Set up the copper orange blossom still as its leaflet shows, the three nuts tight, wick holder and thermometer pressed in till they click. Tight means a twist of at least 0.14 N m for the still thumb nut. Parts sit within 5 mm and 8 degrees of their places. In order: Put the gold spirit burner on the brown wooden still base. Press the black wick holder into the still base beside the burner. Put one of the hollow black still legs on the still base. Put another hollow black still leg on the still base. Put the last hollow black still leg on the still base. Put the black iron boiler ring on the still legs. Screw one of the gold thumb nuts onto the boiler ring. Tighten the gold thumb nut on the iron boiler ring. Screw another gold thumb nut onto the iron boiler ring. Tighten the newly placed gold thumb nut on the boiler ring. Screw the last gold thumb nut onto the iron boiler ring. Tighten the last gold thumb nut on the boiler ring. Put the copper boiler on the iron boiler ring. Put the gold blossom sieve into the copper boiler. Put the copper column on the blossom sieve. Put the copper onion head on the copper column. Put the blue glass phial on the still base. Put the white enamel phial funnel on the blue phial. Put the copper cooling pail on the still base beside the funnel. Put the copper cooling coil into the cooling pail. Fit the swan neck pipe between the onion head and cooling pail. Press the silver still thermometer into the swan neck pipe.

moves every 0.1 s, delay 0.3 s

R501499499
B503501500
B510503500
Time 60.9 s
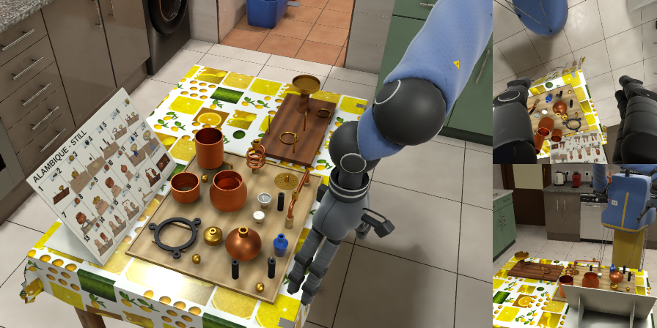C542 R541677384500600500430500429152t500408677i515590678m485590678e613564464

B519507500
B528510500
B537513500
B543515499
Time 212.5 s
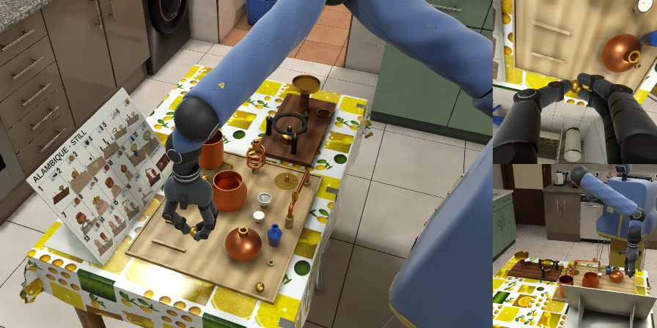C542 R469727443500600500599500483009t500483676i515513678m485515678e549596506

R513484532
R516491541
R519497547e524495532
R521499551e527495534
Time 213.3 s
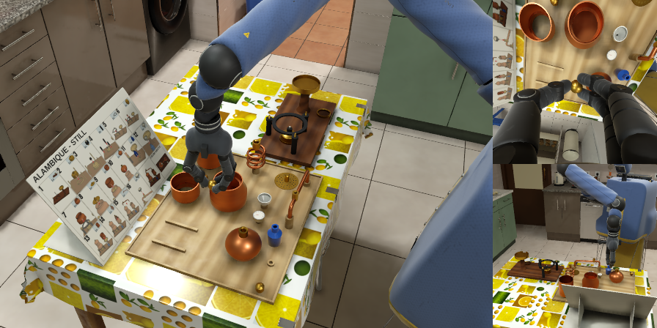C542 R481713473500600500599500483009t500483676i515513678m485515678e567585525

R519500548e526499525
R520500547e527500524
R520498547e527500523
R519497548e527500521
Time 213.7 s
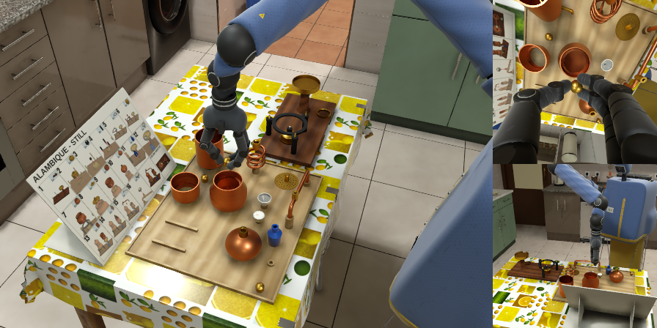C542 R488713493500600500599500483009t500483676i515513678m485515678e579583538

R518497549e526500519
R519499548e526501518
R520499548e526502518
R520498548e526502517
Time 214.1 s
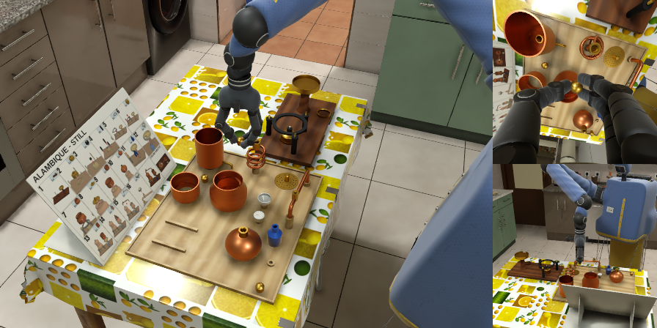C542 R498713517500600500599500483009t500483676i515513678m485515678e593583549

R520497547e525502515
R520498547e524505516
R520499548e525517523
R519500548e524518522
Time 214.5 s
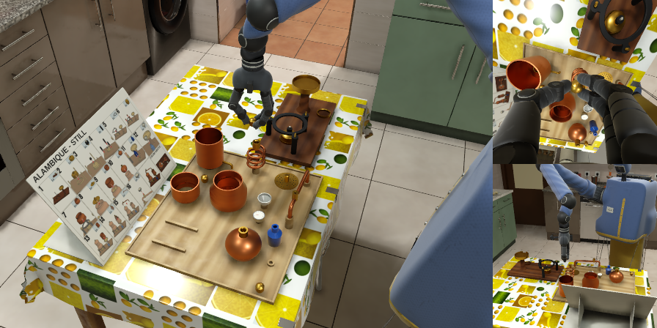C542 R506713537500600499599500483009t500483676i515513678m485515678e606582557

R517500545e519512514
R514501535e514514513
R511505524e511520515
R506509515e504518511
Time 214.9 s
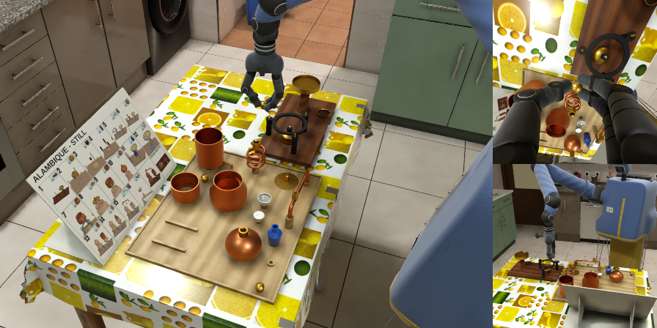C542 R516713561500600499599500483009t500483676i515513678m485515678e618587566

R504512510
R502514506
R501515503
R501517500
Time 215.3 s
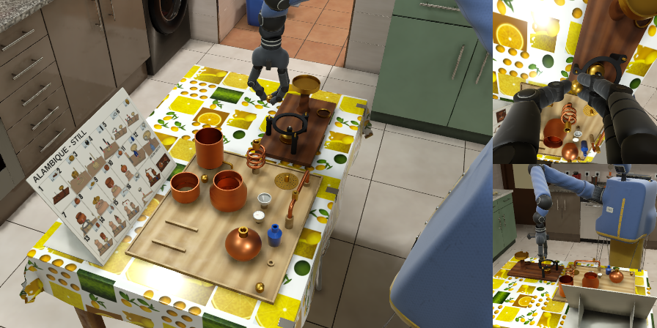C542 R520717572500600499599500483009t500483676i515513678m485515678e624593571

R501517499
R500513499
R500508498
R500503498
